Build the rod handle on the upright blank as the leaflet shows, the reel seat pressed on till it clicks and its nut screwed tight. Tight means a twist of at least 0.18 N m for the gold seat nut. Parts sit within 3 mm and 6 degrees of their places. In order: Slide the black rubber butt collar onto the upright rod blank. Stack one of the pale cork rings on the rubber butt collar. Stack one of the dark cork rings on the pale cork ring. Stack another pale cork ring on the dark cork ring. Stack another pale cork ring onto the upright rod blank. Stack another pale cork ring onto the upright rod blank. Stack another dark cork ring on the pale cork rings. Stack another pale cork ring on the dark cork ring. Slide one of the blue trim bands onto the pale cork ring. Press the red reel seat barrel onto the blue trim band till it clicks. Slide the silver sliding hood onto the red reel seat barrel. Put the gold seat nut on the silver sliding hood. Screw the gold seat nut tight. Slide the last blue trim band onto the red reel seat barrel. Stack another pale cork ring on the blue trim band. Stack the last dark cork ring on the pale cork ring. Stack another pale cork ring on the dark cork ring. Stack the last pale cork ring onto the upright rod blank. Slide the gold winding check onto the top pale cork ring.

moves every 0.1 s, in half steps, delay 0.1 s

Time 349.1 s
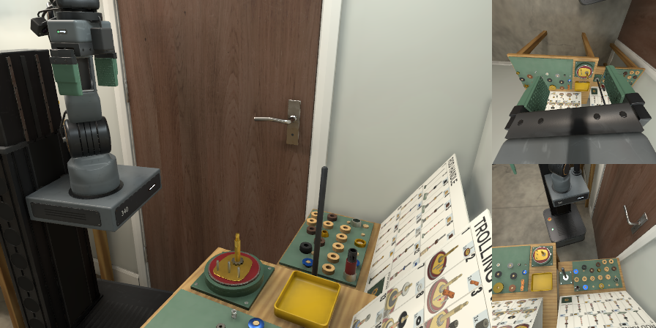C521 R432522405500600500524500597094e394494478

hold
B505500495
B518500482
B533499466
B542498456
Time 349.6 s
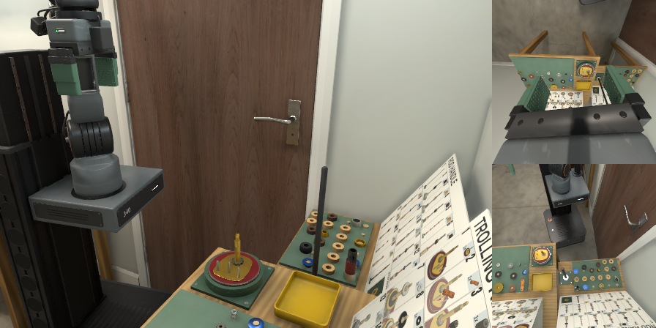C521 R434522400500600500528500596094e400494475

R501500498 B541498457
B531499470
B515500487
hold
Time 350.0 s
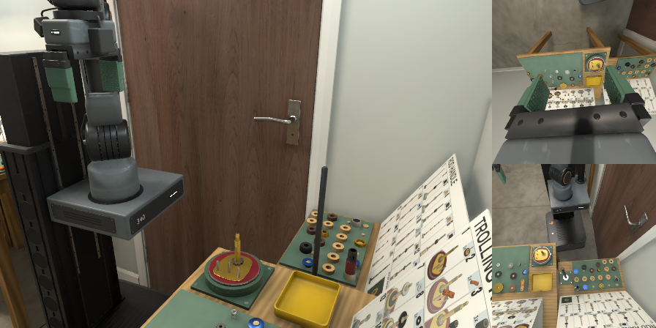C521 R437522391500600500537500593094e409494469

hold
hold
R503502499
hold
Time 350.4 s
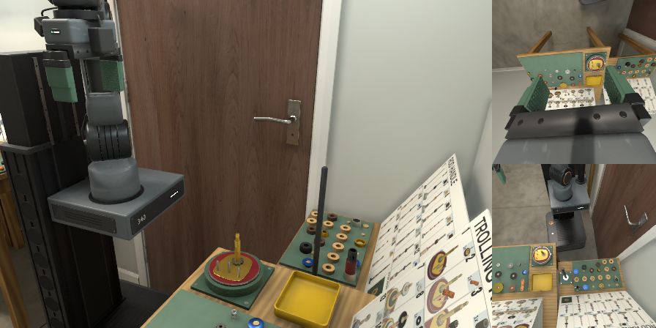C521 R437522391500600500537500593094e410494469

hold
hold
R504512496499498506500
R511528492495494515500
R519546489492488525500
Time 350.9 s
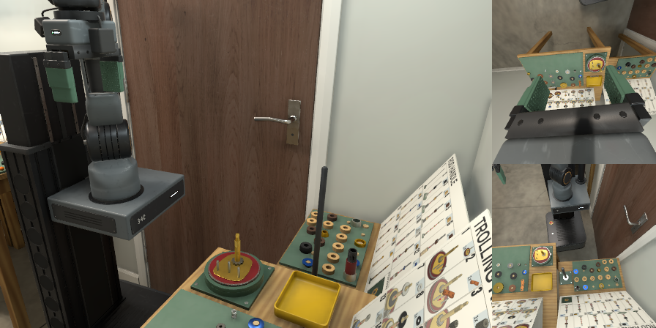C521 R437523391499600500536501593094e410494468

R523558489490482533500
R533570487487476540500
R542576487481468542500
R548574493479462543500
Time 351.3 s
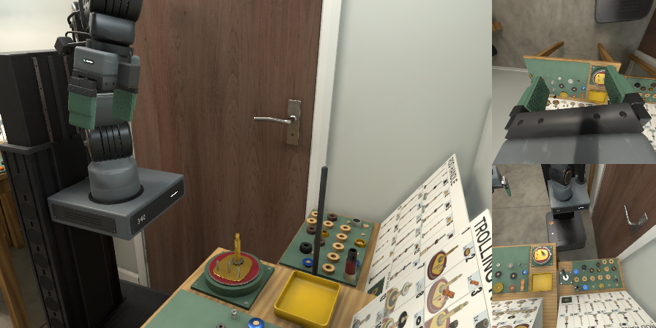C521 R442535389476597491523515596094e414495467

R551568496477456542500
R559560498479454538500
R564554501479450534500
R571548506480448530500
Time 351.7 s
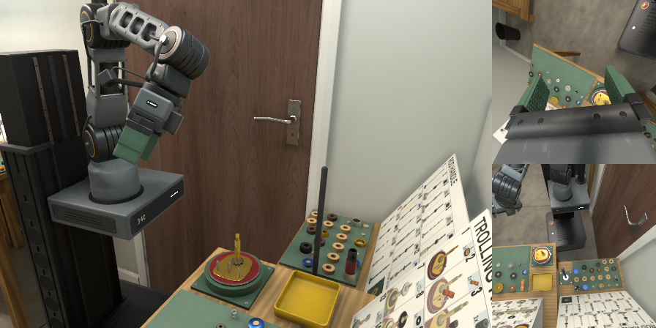C521 R454550387455582465485532594094e420496467

R575546515479446528500
R581544522480444526500
R586542529482442522500
R589542536485442521500
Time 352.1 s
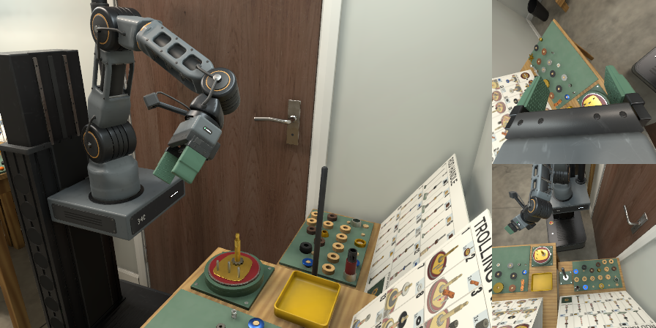C521 R470560390459565436444537574094e426497469

R593542542486442520500
R593542551487440516500
R596542559490438515500
R596542568492438516500
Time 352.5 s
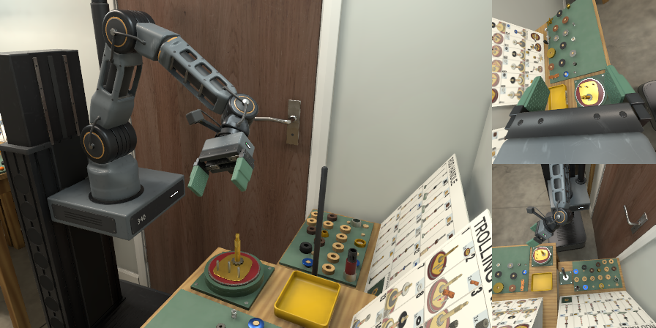C521 R489569399482552417414532539094e432499472

R596544577492438516500
R591544586493440514500
R583544593496442513500
R575546600497442514500
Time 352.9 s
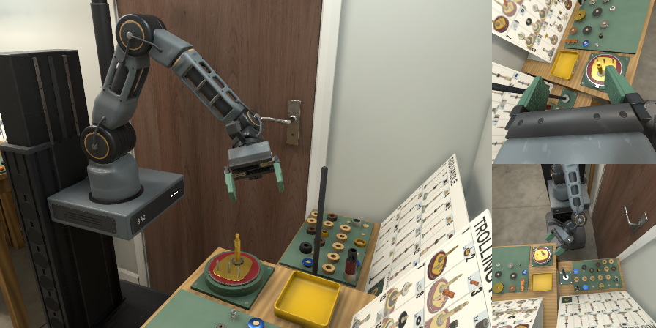C521 R509578416516547413403522494094e439501476

R570550606497442514500
R565554613498444513500
R556556615498446513500
R543554615499448515500
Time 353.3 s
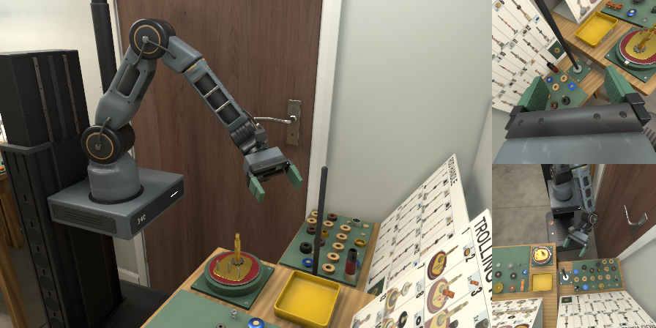C521 R525589438545548425412511454094e444503481

R532550610500450513500
R522542594501458512500
R516534575499466511500
R509524554500476509500
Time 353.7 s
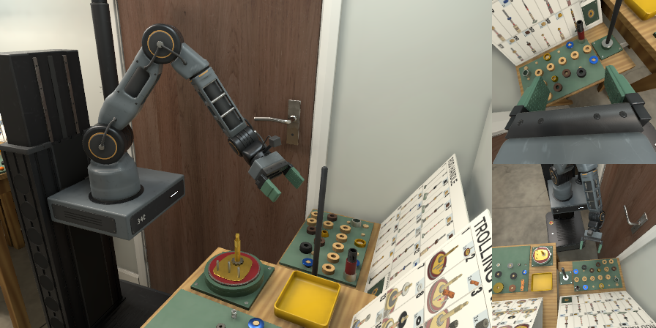C521 R532600462564553444433503426094e448506487

R505516536502484505500
R503506517502492501500
hold
hold
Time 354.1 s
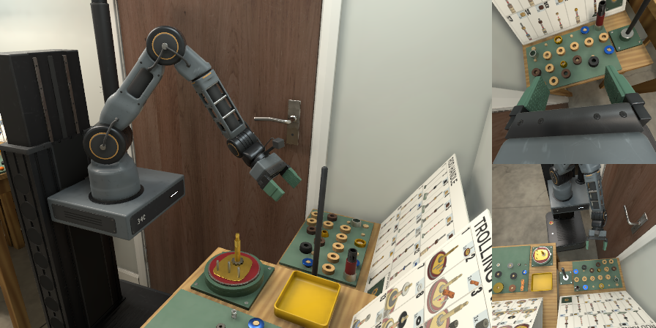C521 R533603470568556453443500418094e450507489

R501500498500500500500
R502500496500500500460
R506508487500502500460
R512516472500504500460
R521530454500508500500
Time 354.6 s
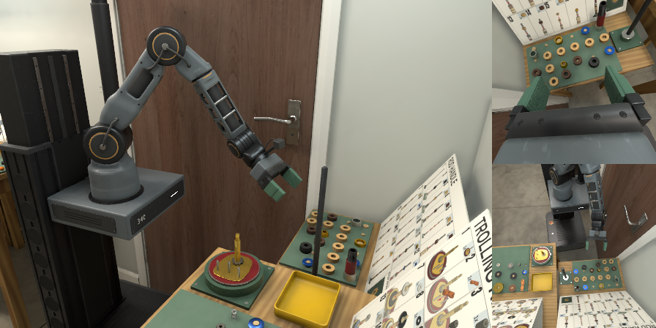C521 R534604469568556453443500418094e450507489

R528542440500510500460
R530554430500510500467
R529558428500510500500
R528560436500508500500
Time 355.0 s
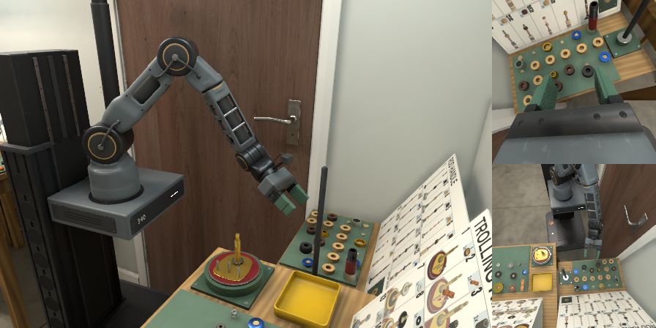C521 R539612457565556448438500422059e459515484

R526558448500506500500
R518548464
R509532478
R503516490
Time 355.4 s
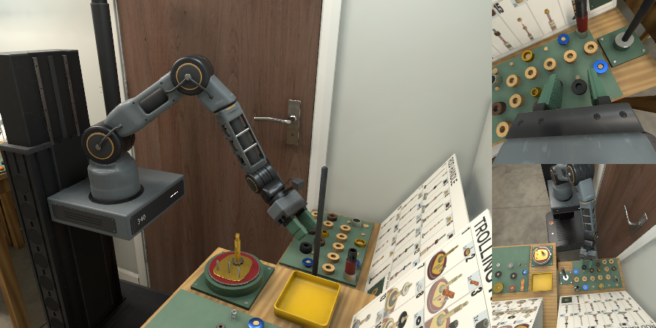C521 R545624446562556446434500425044e468525478

hold
hold
hold
R500512500
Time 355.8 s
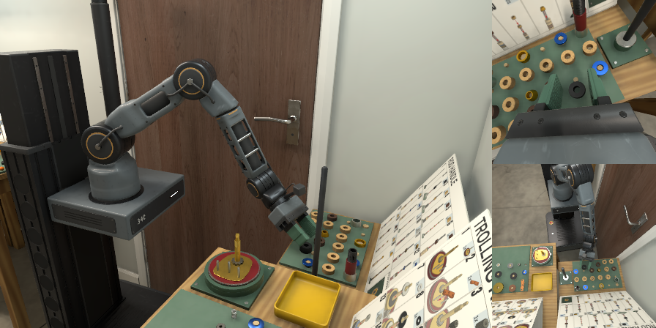C521 R545626445562556446434500425044e469527477

R502526501
R500532500
R500526500
R500514500
